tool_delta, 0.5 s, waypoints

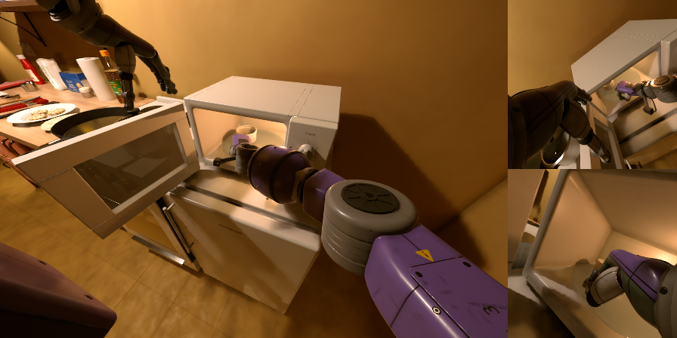R -70 381 540, -21 85 49, -1 -51 86, 0, tips 31 54 83, 19 40 121, 6 44 75, -10 40 67. L -225 121 392, 0 100 0, -38 0 -92, 96, tips 15 12 123, 21 -106 124, 4 -106 125, -13 -107 122. Camera 392, 0 65 76, 100 0 0

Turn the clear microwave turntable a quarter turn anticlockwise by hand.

R490493497499493504500t493492499i497517505m500500500r500500500 L500499500
